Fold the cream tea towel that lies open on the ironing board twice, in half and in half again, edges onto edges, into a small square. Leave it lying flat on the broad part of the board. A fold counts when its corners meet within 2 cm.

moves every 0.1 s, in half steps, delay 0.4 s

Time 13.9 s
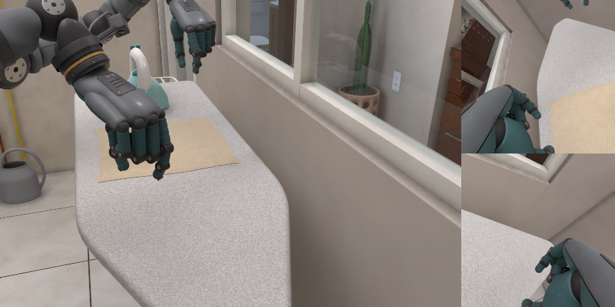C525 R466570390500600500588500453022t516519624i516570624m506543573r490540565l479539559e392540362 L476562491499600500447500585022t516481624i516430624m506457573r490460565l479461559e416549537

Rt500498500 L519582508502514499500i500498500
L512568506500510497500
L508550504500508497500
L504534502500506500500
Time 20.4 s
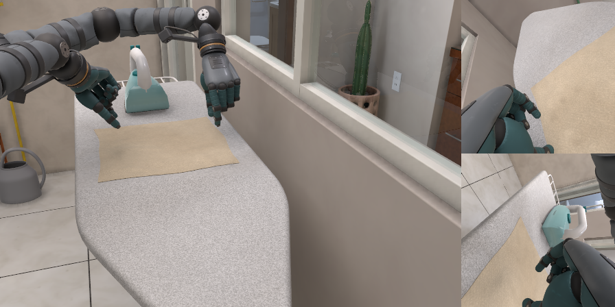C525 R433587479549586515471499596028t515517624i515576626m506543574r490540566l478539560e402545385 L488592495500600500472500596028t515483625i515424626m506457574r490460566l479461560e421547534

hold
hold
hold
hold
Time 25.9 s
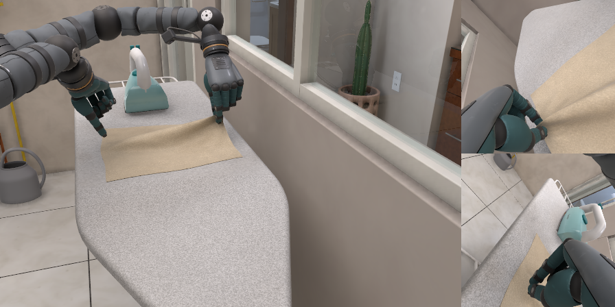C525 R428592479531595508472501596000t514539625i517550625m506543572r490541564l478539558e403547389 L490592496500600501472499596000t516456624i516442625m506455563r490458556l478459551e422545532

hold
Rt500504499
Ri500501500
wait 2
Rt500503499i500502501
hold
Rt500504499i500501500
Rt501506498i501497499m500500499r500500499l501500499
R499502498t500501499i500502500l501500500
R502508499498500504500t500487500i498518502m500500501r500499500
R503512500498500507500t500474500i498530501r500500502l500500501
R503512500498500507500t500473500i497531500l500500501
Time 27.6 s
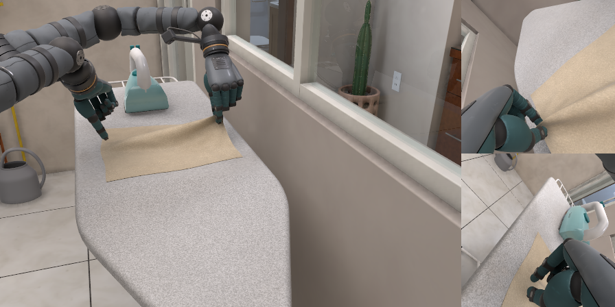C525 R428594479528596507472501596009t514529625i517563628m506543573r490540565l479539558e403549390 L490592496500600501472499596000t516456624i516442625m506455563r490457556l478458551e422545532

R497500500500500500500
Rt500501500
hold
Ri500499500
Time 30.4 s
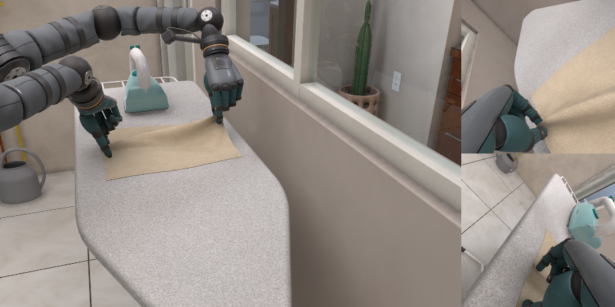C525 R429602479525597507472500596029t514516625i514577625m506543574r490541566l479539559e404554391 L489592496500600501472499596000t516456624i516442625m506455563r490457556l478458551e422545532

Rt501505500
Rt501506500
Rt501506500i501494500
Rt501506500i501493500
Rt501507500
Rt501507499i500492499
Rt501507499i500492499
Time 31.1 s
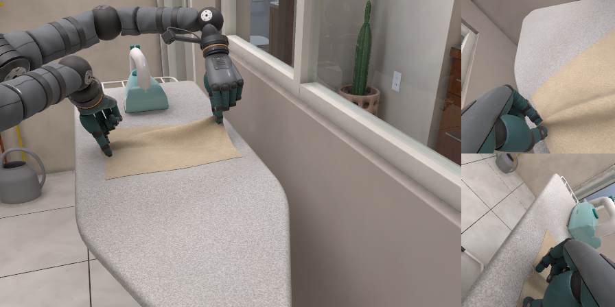C525 R429602479525596507472500596024t514520625i515575626m506543574r490541566l479539559e404554391 L489592496500600501472499596000t516456624i516442625m506455563r490457556l478458551e422545532

Rt501507499i500492499
hold
R497506497t501504500i501493500
R499498496498500501500t501504500
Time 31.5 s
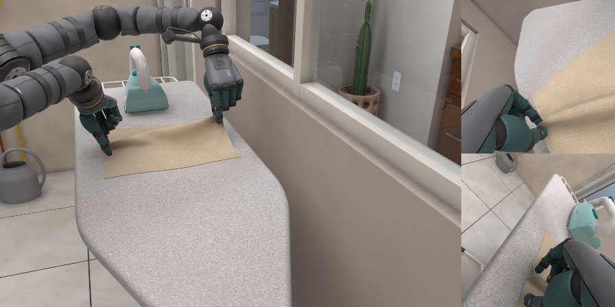C525 R429602479525596507472500596018t514525625i515573626m506543574r490541566l479539559e404554391 L489592496500600501472499596000t516456624i516442625m506455563r490457556l478458551e422545532

R498488494497500503500i501493500
R497472497t500504500i501493500
R496462501498500504500t500504500i501494500
R496466501t500504500i501493500e500476513
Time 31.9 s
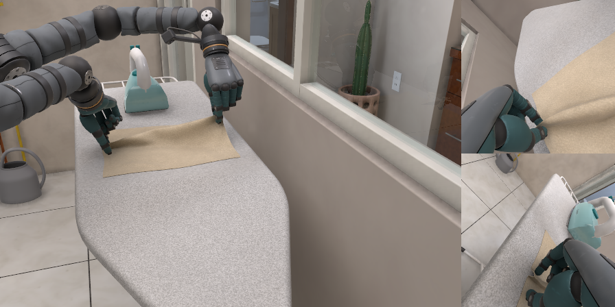C525 R429602479525596507472500596011t514530624i514569626m506543574r490541566l479539559e404554391 L489592496500600501472499596000t516456624i516442625m506455563r490457556l478458551e422545532

R497474500500500503500t500504500i500493500e498472507
R499482498t500504500i500493500e499478508
R496488498t500504500i501493499
R496494498t500504500
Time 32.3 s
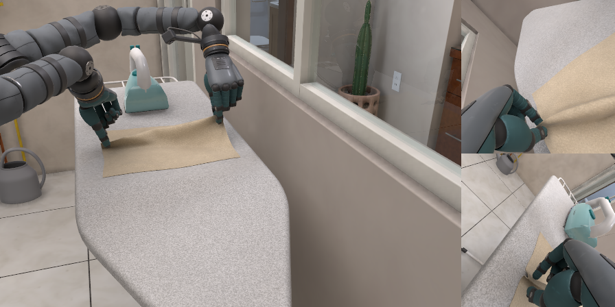C525 R429597479523597506472501596002t515535624i516561626m506543574r490541566l479539559e404552392 L490592496500600501472499596000t516456624i516442625m506455563r490457556l478458551e422545532

Rt500503499i501494498
Rt501510496i502488496m500500498r500500498l500500498
Rt501505498i501494498m500500497r500500497
Rr500500498l501500498
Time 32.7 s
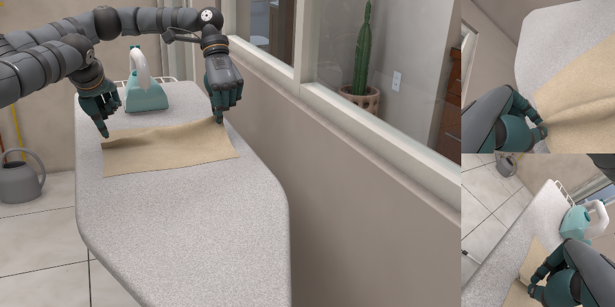C525 R429593479521597506472500596000t515539624i516553626m506543574r490541566l479539559e403547393 L490592496500600501472499596000t516456624i516442625m506455563r490457556l478458551e422545532

R497500500500500497500t500501500i500500499m500500499
R497502503502500493500t500495500i499509501m500500502r500500501l500500501
R498504504502500493500t500491499i498516501m500500503r500500502l500500502
R501504504500500497500t500491499i498518501
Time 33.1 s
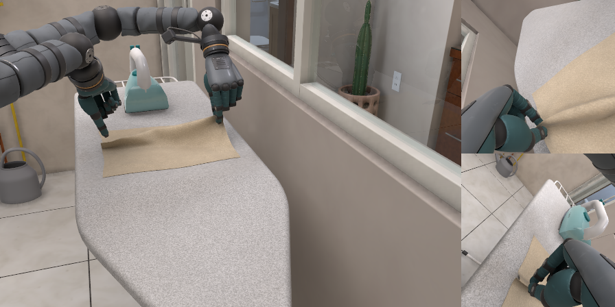C525 R429593479521597506472500596000t515540624i517550625m506543572r490541565l479539558e403547393 L490592496500600501472499596000t516456624i516442625m506455563r490457556l478458551e422545532

R501504504t500494500i498512500
R498502504i499503499
R498502501
R498502501
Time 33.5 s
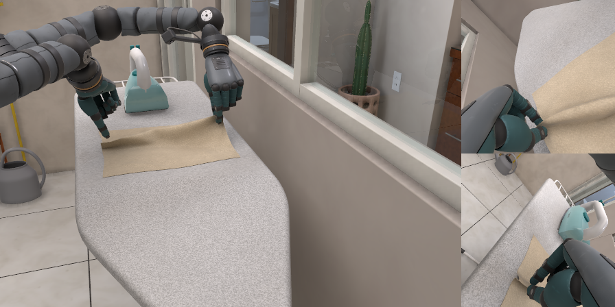C525 R429593479525597507472500596000t515535624i516555626m506543573r490540565l479539558e403547392 L490592496500600501472499596000t516456624i516442625m506455563r490457556l478458551e422545532

R497512500
R497522500
R496526498
R496524498
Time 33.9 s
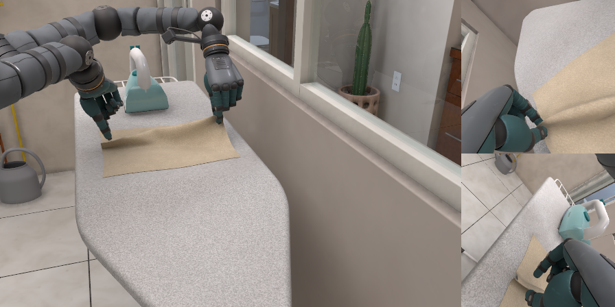C525 R430594480525597506472501596010t515529624i515564626m506543574r490541566l479539559e404547394 L490592496500600501472499596000t516456624i516442625m506455563r490457556l478458551e422545532

R497518500
R497514500
R496510498
R496506498
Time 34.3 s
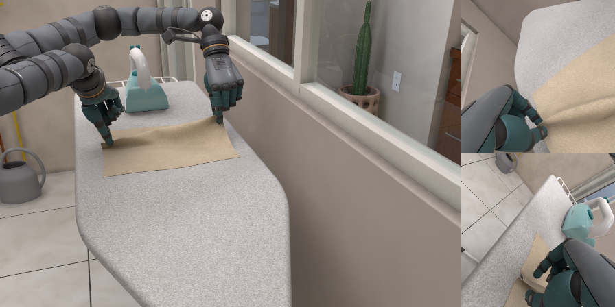C525 R430598481525597506472501596010t515529624i515564625m506543574r490541566l479539559e404550394 L490592496500600501472499596000t516456624i516442625m506455563r490457556l478458551e422545532

hold
R497500500
hold
hold
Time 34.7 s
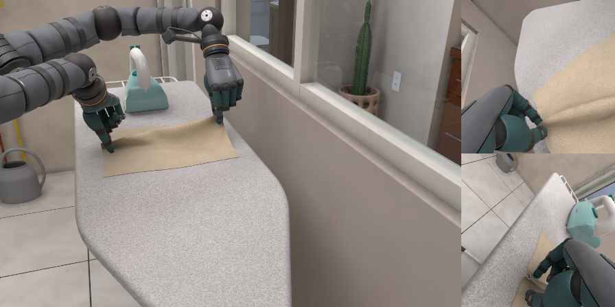C525 R430602481525597506472501596010t515529624i515564625m506543574r490541566l479539559e404551394 L490592496500600501472499596000t516456624i516442625m506455563r490457556l478458551e422545532

Rt500506500i501495500
hold
Rt500506500i501495500
Rt500505500i501494500
Rt500505500i500494500
Rt500505500i501494500
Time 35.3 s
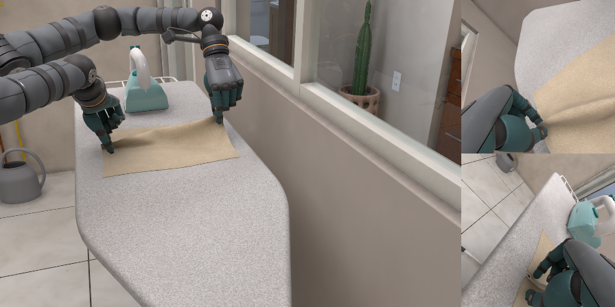C525 R430602481525597507472501596006t515532625i515562626m506543574r490541566l479539559e404552394 L490592496500600501472499596000t516456624i516442625m506455563r490457556l478458551e422545532

Rt500505500i501493499
Rt500505500i501493499
Rt500506499i501493498
Rt500507499i501492498
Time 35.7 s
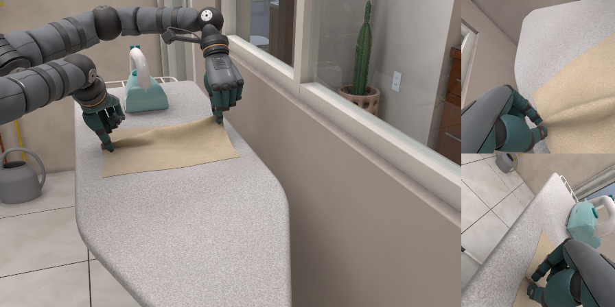C525 R430602481525597507472501596000t515538625i516557626m506543574r490541566l479539559e404552394 L490592496500600501472499596000t516456624i516442625m506455563r490457556l478458551e422545532

Rt500505498i501493498
Rt501512496i502486496m500500498r500500498l500500499
Rt502519492i504480492m500500497r500500497l500500497
Rt502522491i504479491m500500497l501500497
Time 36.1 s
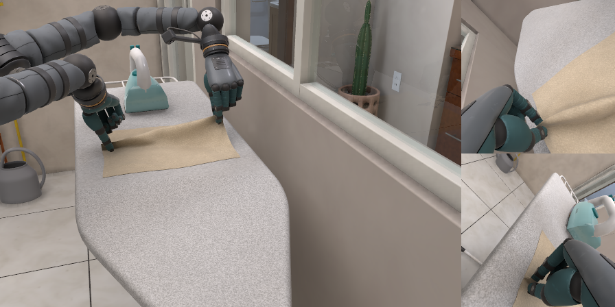C525 R430602481525597507472501596000t515540625i516555627m506543574r490541566l479539559e404552394 L490592496500600501472499596000t516456624i516442625m506455563r490457556l478458551e422545532

Rt502521492m500500497r500500497
Rm500500497r500500497l501501498
Rm500500497l500500498
Rm500500497r499500497l500500498
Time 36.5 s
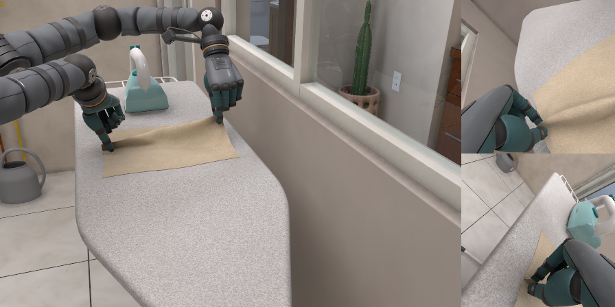C525 R430602481525597507472501596000t515540625i516554626m506544572r490541564l479539557e404552394 L490592496500600501472499596000t516456624i516442625m506455563r490457556l478458551e422545532

Rm500500497l500500498
Rm500500497r500501497l500501498
Rm500500497l500501498
Rm500500497r500501498
Rm500501498l500501499
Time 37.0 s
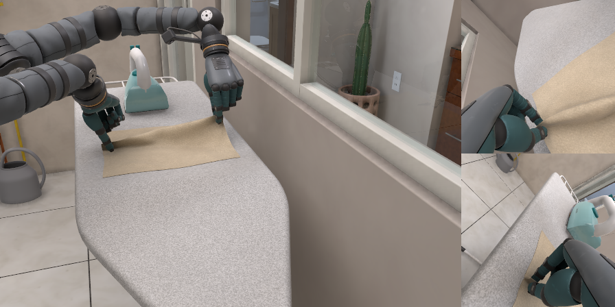C525 R430602481525597507472501596000t515540625i516554626m506544568r490540560l479539554e404552394 L490592496500600501472499596000t516456624i516442625m506455563r490457556l478458551e422545532

Rr499501499l500501499
Rm500501499
R496496498r500501499l500501499
R496488495r500501499e500488503
R495478494500500503500t501518494i503481493
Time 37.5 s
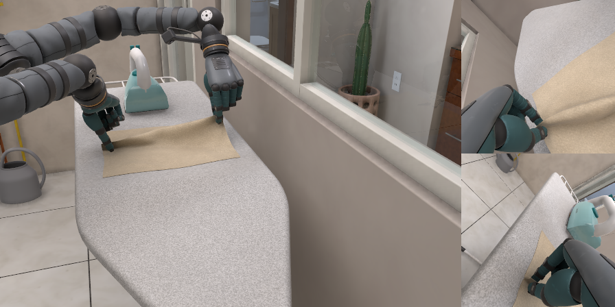C525 R430602481525597507472501596000t515540625i516554626m506544563r490541557l478541552e404552394 L490592496500600501472499596000t516456624i516442625m506455563r490457556l478458551e422545532

R495468491t501513496i503486496r500501499
R495466491500500503500t500511497i501488496
R495472491498500504500
R495478494m500500501r500500501
R496484495l501500501
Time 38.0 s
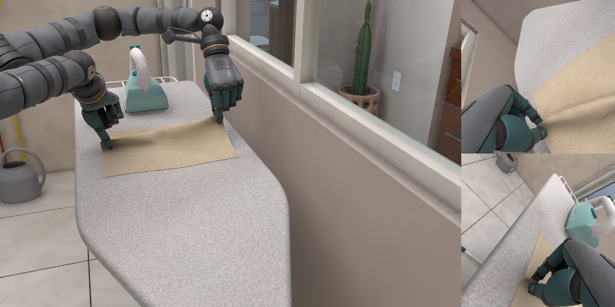C525 R430600480524597506472501596000t516540625i517555626m506545563r490543556l478542551e404549393 L490592496500600501472499596000t516456624i516442625m506455563r490457556l478458551e422546532

R496490495t502512496
hold
hold
hold
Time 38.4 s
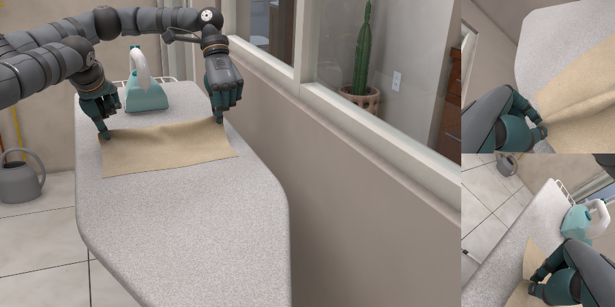C525 R429593478522597506472501596000t514539626i517553626m506545563r490543556l478542551e403547392 L490592496500600501472499596000t516456624i516442625m506455563r490457556l478458551e422545532

R493486501505500506500 L493484501503500500500
R491472502509500511500e500494503 L488470502
R488458502511498517500e497480503 L483456501506500501500
R486450501515498522500e496482498 L480446503507500502500
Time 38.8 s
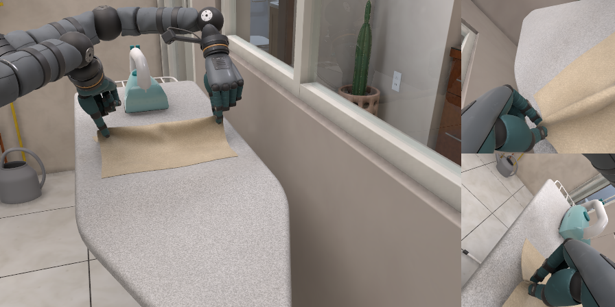C525 R429592478522597506472501596000t514539625i517553626m506545564r490543557l479542551e403546392 L490592496500600501472499596000t516456624i516442625m506455563r490457556l478458551e422546532

R486448501519498523500e499490498 L480446503507500502500
R486452501519498523500e499496498 L481450505508500504500
R483454504521498519500e499506493 L479450506510500502500
R480456503523498515500e499510486 L477452503510500502500
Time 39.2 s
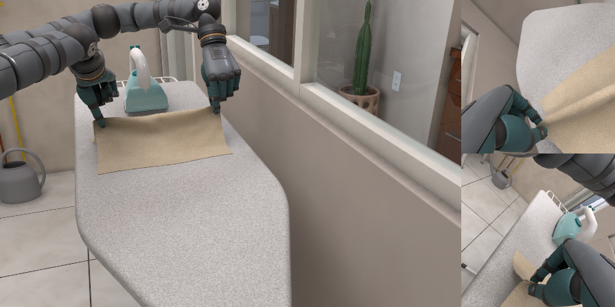C525 R427585479511599513471491595000t514539625i517553626m506545564r490543557l479542552e403544392 L488585497499600504472496596000t516456624i516442625m506455563r490457556l478458551e421544533

R481466495524498514500e498512478 L478462495510500502500e507486492
R488478482524498511500 L483476483508500504500
R501502456519498508500 L499500457507500502500
R511524434512500506500 L511522434
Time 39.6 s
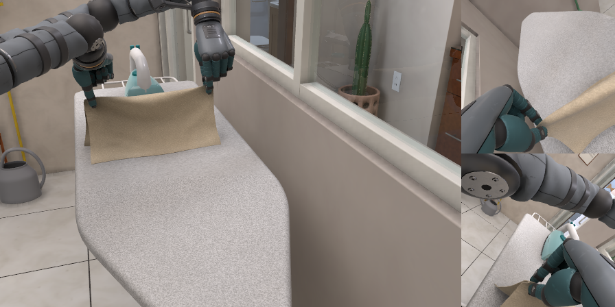C525 R424574480495596528473472592000t514539625i517553626m506545564r490543557l479542552e403543390 L484574499497599510471490595000t516456624i516442625m506455563r490457556l478458551e420541532

R515540426512500506500 L516538428504500502500
R518548429517500505500 L517546432504500502500
R516550433517500505500 L515548436506500501500
R514552435517500505500 L514550438506500501500
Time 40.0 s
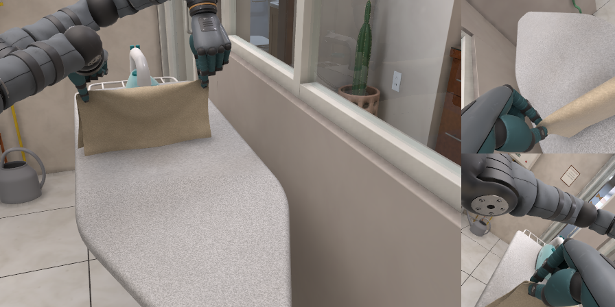C525 R422571476488590541474457586000t514539625i517553626m506545564r490543557l479542552e402548382 L482570494496599515472484595000t516456624i516442625m506455563r490457556l478458551e421537530

R514554435517500505500 L514552438506500501500
R514554438517500505500 L515552439504500499500
R513548446517498505500 L513546446503500500500
R511542453514498504500e488546507 L509538454503500500500
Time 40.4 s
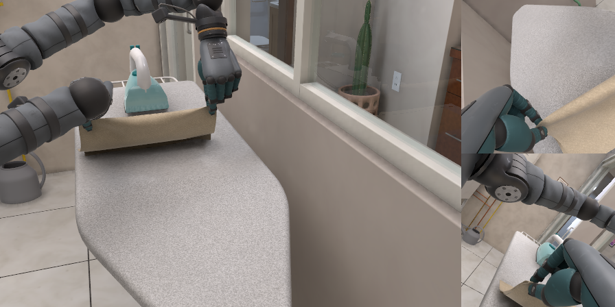C525 R427582459484583553477445580000t514539625i517553626m506545564r490543557l479542552e398562370 L487582477494598520472479594000t516456624i516442625m506455563r490457556l478458551e427533523

R508532463510500502500 L506528462503500500500
R505524471506500501500 L505522471
R504516476503500500500 L502516478502500499500
R501512482 L502510483
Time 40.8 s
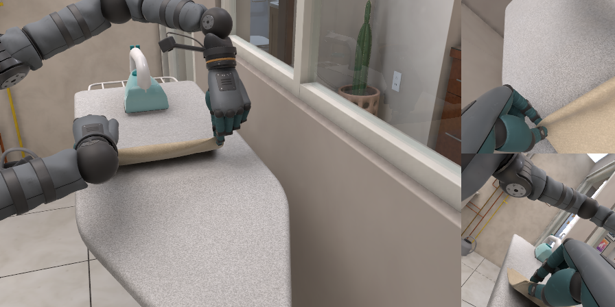C525 R431593446481575564479433572000t514539625i517553626m506545564r490543557l479542552e393575366 L491593465492597524473475593000t516456624i516442625m506455563r490457556l478458551e435532513

R498506491 L500504490
R497500497500500500500
R497498500 L496498498
hold
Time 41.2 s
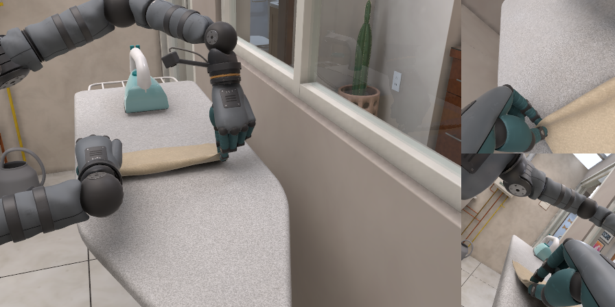C525 R433598440480572567480430569000t514539625i517553626m506545564r490543557l479542552e391581367 L493598459492596526473473592000t516456624i516442625m506455563r490457556l478458551e438533506

hold
Rt502512496
Rt502506498i500496499m500499503r500499502l501499502 Lt501493496i502509496m500500502r500501502l500500501
Rt502495499i499508500m500498507r500496504l501498505 Lt500507499i500499499m500501508r500502506l501502505
Rt501489499i498514500m500499508r500499504l501498506 Lt499516500i499492500m500500507r501504507l500501505
Rt501488499i498516500m500499507r500499507l500499503 Lt499517501i499491501m500501505r500502507l500501504
Ri499510499m500500505l500500502 Lm500500502
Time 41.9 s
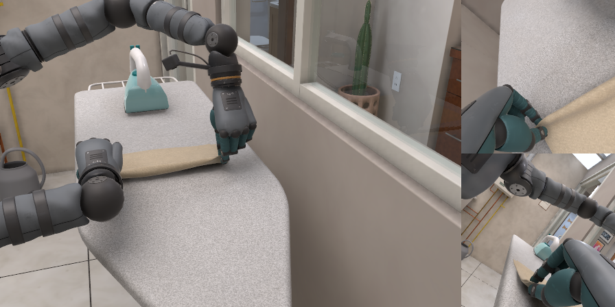C525 R433599439480572567480430569000t514539625i517552626m506545564r490543557l479542552e391581367 L493598458492596526473473592000t516456624i516442625m506455563r490457556l478458551e439533505

Rt500497500i500503500m500500502l500500502 Lt500505501m500500502r500499503l500500502
Rm500501501 Lm500500502
Lm500500502
Rl500499501 Lt500499500m500500502l501500501
